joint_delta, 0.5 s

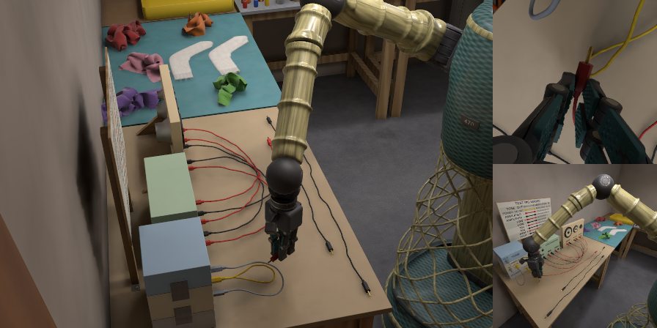R joints 122 9 32 84 -42 -51 32, 845 -51 111, 1 0 -100, 15 -99 0, 13. Torso joints 622. Base. Camera 1555 804 1193, -47 -66 -59, -80 60 -3

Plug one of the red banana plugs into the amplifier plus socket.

R458470457360574459675487 B500500500
